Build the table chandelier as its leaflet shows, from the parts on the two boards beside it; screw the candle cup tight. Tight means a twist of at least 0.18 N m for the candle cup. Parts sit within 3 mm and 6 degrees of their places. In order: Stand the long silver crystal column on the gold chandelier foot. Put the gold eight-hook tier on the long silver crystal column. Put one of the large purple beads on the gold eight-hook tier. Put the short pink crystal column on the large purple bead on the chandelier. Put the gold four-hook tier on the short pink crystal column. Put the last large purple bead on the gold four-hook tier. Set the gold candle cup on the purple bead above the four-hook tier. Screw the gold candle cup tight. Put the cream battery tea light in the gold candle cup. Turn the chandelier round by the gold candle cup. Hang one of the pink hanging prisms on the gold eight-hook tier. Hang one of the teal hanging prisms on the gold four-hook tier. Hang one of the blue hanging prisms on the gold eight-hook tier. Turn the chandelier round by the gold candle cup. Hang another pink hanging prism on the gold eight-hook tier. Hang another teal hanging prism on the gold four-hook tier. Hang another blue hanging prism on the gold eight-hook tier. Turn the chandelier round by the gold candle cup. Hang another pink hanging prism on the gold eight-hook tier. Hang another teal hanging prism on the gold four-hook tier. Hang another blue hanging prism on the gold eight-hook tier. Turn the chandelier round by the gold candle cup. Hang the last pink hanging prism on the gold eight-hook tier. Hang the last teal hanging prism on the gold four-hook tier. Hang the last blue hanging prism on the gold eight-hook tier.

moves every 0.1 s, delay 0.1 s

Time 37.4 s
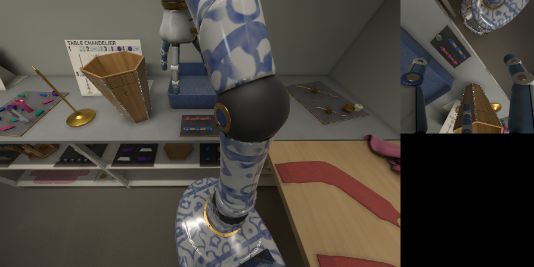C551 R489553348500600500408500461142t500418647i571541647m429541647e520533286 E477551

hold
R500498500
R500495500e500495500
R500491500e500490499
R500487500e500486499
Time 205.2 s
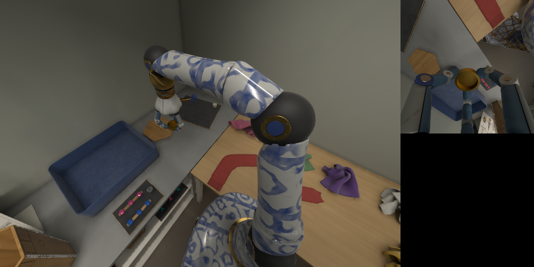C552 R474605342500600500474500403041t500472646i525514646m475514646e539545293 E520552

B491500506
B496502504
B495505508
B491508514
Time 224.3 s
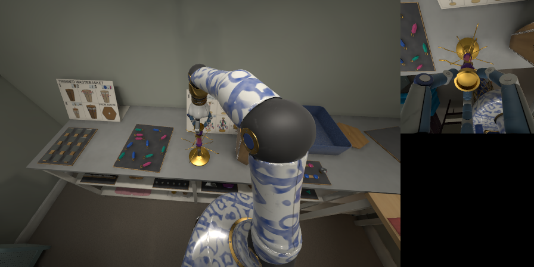C552 R500622354499600499572500431041t500472646i525515646m476515646e530541281 E520552

R500499500500509499500t500499500i501501500
Rt500498500i501501500m498500500
Rt500498500i502501500m498501500
Rt500496500i503501500m496502500
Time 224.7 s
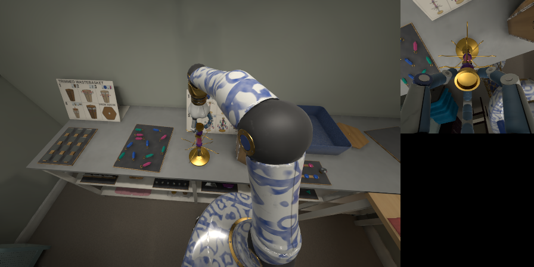C552 R500622354500600500557500418046t500470646i527516646m474515646e529541281 E520552

Rt500495500i504502500m495503500
R500500500500495500500t500495500
R500500500500484500500
R500500500500472501500i502501500
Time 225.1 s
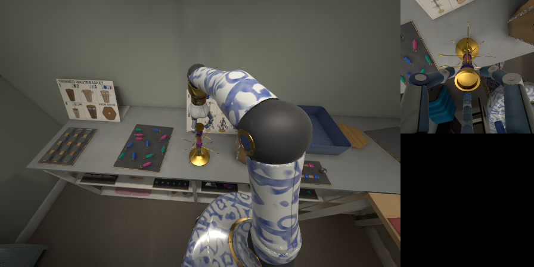C552 R500622354500600500562500422056t500464646i531518646m469518646e529541281 E520552

R500500500500459501500
R501500500501451500500
R500500500501448500500
R500499499500448500500
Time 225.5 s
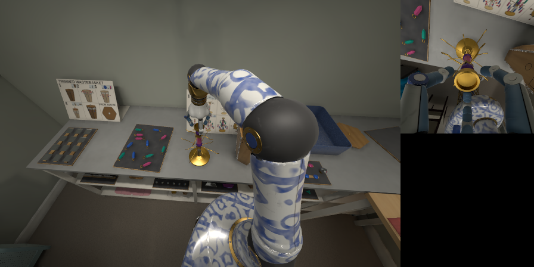C552 R500622354500600500597500474058t500463646i532518646m468518646e531541282 E520552

R501500500500448500500
R500500500500448500500
R500500500500447500500
R500500500500448500500
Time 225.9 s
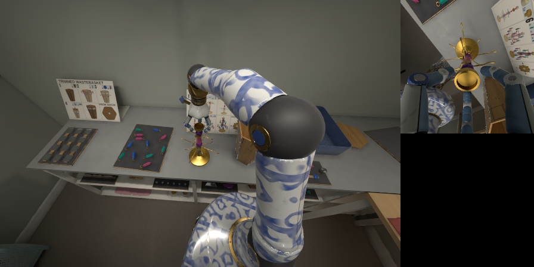C552 R500622354500600500586500551058t500463646i532518646m468518646e534541283 E520552

R500500500500448500500
R501499500500448500500
R501499500500448500500
R500500500500448500500
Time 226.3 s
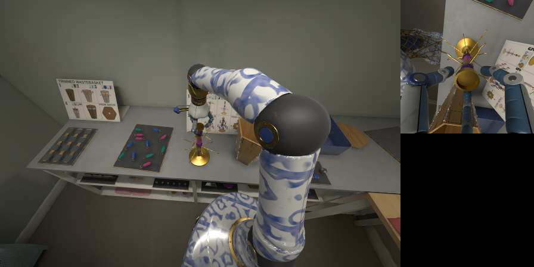C552 R500622354500600500524500597058t500463646i532518646m468518646e536541284 E520552

R500500500500448500500
R500500500500448500500
R500500499500448500500
R500500499500448500500
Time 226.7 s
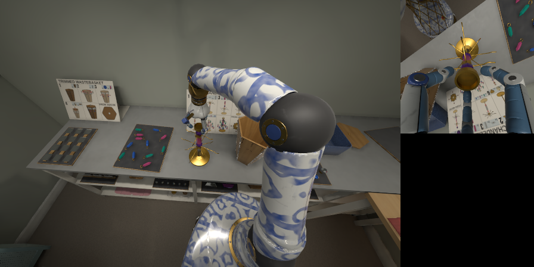C552 R500622354500600500448500585058t500463646i532518646m468518646e539541285 E520552

R500500500500448500500
R500500500500448500500
R500500500500448500500
R500500500500449500500
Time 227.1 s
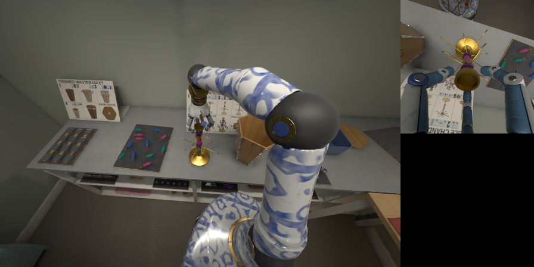C552 R500622354500600500403500523058t500463646i532518646m468518646e542542287 E520552

R500500500500448500500
R500500500500448500500
R500500500500448500500
R500499500500447500500
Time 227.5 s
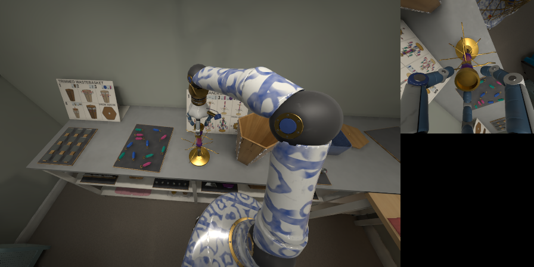C552 R500622354500600500415500447058t500463646i532518646m468518646e545543289 E520552

R501499500501448500500
R500500500501449501500
R500500499500448500500
R500500500500448500500
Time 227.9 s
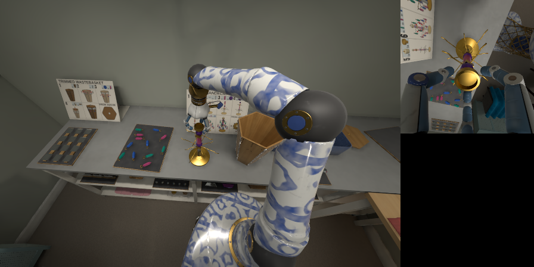C552 R500622354500600500478500402058t500463646i532518646m468518646e549544291 E520552

R500500500500448500500
R500500500500456500500t500504500i496498500m504498500
R500500500500473500500t500509500i491495500m508495500e509505506
R501500500500488501500t500501500i497498499m503498499
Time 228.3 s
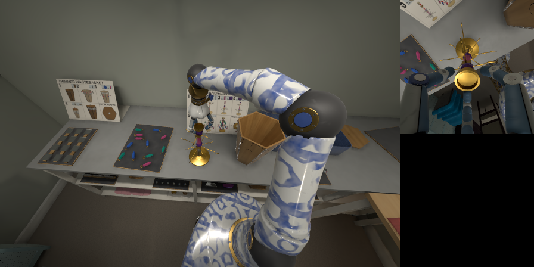C552 R500622354500600500545500411054t500465646i531518646m470518646e553546294 E520552

Rt500499500i499500500m500500501
R500500500500500500500t500503500i497498500m499500500
Rt500504501i497498501m499501501
Ri496498500
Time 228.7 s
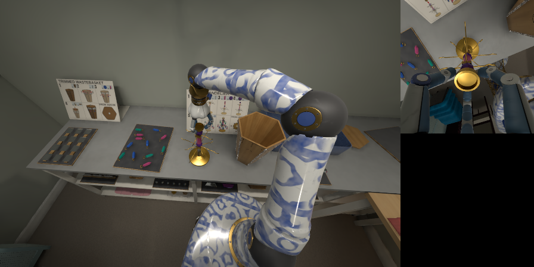C552 R500622354500600500551500414047t500469646i527515646m472516647e554547295 E520552

R500500499500503500500t500499500i498499500m502499500
R500500499500512500500t500504498i493496497m507496498
R500500500500524500500t500509496i488493495m512493495
R500500500500537500500t500511496i486493494m513492495
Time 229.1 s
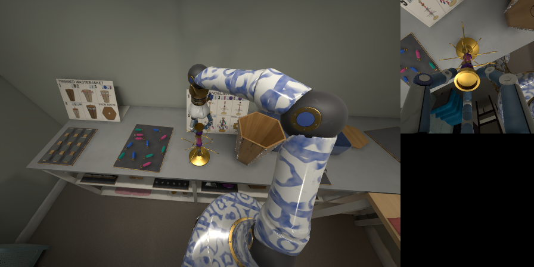C552 R500622354500600500539500408043t500470646i525514646m474515646e554546294 E520552

R500499500500548500500
R500499500500552500500i487493495
R500499500500552500500
R500499500499552500500
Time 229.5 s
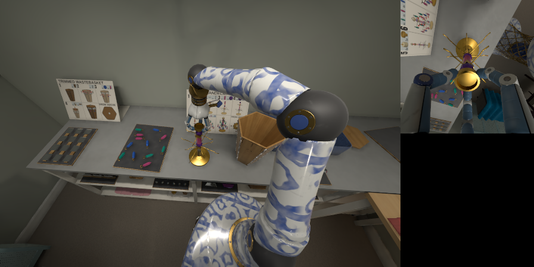C552 R500622354500600500469500405041t500472645i525514646m475515646e550544291 E520552

R500499500499552500500
R500499500500552500500
R500499500500552500500
R500499500499552500500
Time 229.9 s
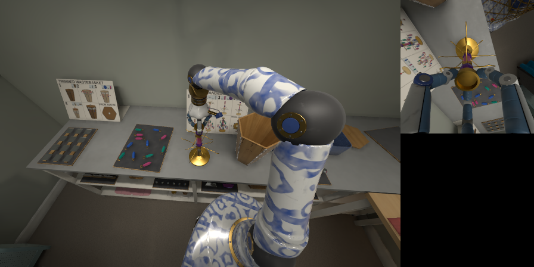C552 R500622354500600500411500455041t500472645i525514646m475515646e546543289 E520552

R500499500499552500500
R500499500500552500500
R500499500500552500500
R500499500500552500500
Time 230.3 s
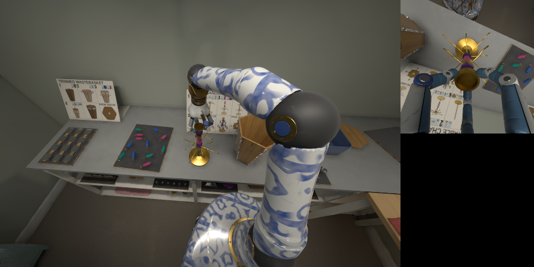C552 R500622354500600500405500532041t500472645i524514646m475515646e543542287 E520552

R500499500500552500500
R501499500500553500500
R501499500500552500500
R501499500500552500500
